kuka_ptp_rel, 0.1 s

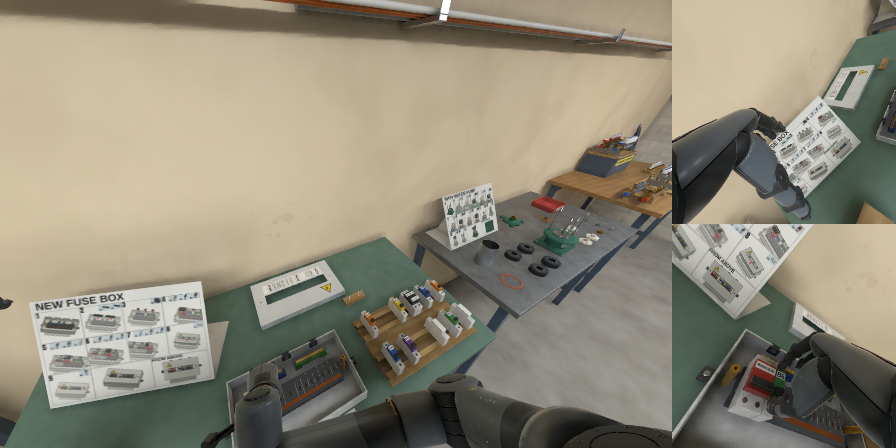R joints 27 17 -81 102 -9 -84 87, 395 99 930, 0 1 -100, 100 7 0, 25, tips 18 17 124, 26 74 125, 6 44 68, -13 41 60. L joints -21 73 49 122 91 -84 2, 431 465 1302, 0 0 -100, -97 26 0, 96, tips 17 13 122, 29 -106 123, 6 -107 125, -18 -107 121. Torso joints 831. Base. Head -14 34. Camera 137 -22 1604, 80 -20 -56, -25 -97 0

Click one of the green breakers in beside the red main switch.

R: PTP_REL {A1 0.06, A2 -0.02, A3 0.09, A4 0.01, A5 0.10, A6 -0.04, A7 -0.08}
R: GRIP(24.0)
R: SET_thumb({thumb_x -0.1, thumb_y -2.5, thumb_z 0.4})
R: SET_index({index_x 0.5, index_y 2.5, index_z 0.5})
R: SET_ring({ring_x 0.0, ring_y 1.1, ring_z -1.4})
L: PTP_REL {A1 0.03, A2 0.05, A3 -0.07, A4 -0.06, A5 0.00, A6 0.04, A7 0.00}
